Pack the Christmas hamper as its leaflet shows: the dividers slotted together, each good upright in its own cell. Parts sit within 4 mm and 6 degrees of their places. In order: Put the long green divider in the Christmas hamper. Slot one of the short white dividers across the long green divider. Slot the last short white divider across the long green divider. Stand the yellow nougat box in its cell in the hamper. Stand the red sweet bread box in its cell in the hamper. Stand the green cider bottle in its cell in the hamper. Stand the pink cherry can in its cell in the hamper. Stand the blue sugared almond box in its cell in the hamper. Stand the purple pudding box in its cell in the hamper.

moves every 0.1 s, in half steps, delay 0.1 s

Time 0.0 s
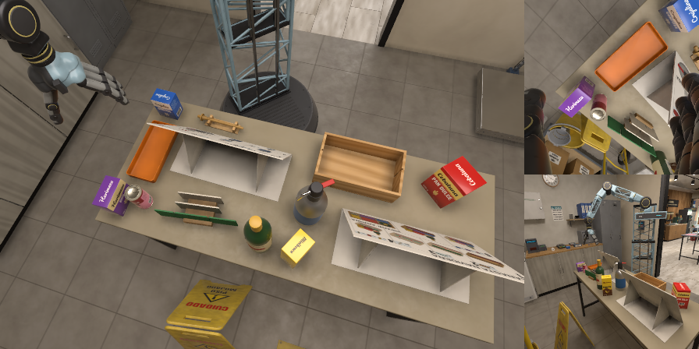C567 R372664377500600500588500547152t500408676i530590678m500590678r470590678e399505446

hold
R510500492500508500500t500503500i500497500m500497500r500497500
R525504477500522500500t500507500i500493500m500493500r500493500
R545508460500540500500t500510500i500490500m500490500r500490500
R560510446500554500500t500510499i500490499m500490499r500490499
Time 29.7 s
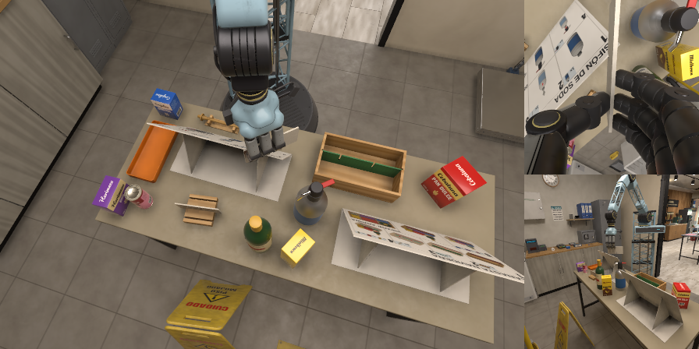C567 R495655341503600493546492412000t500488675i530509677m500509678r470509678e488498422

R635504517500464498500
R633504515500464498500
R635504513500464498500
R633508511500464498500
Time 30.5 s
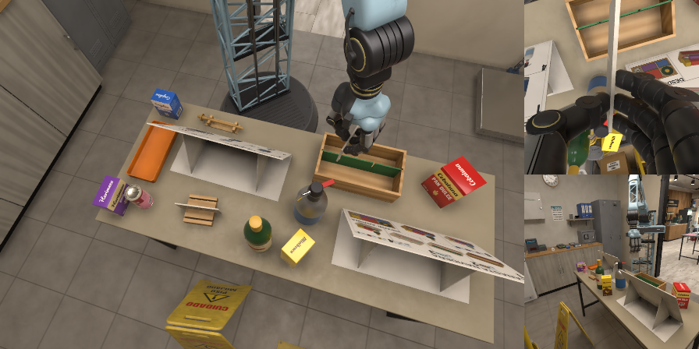C567 R552660347507600496584492447000t500488675i530509677m500509678r470509678e509502417

R617566512498470498500
R602584510500474498500
R584600509500478498500
R560616506498482498500
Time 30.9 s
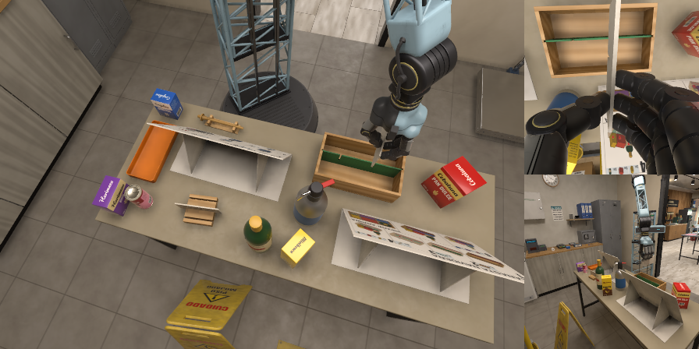C567 R575675350509600498593491466000t500488675i530509677m500509678r470509678e522513409

R540618502498488498500
R520610501
R508594502
R498570502
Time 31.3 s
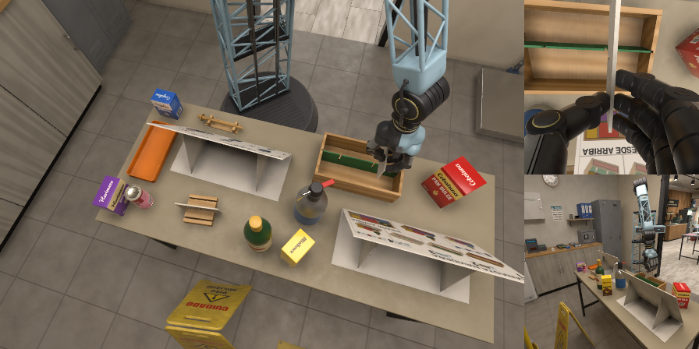C567 R583701351509600498596491473000t500488675i530509677m500509678r470509678e534534398

R498544500498500500500
R498518498
hold
R498498500
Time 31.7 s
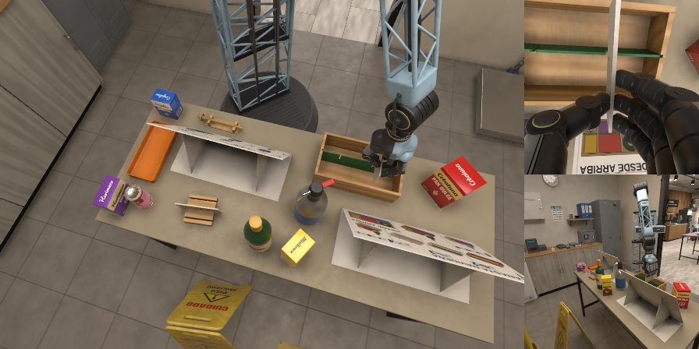C567 R583706350509600498596491473000t500488675i530509677m500509678r470509678e536538396

hold
hold
R498510498
R496520498500502500500
R498522498
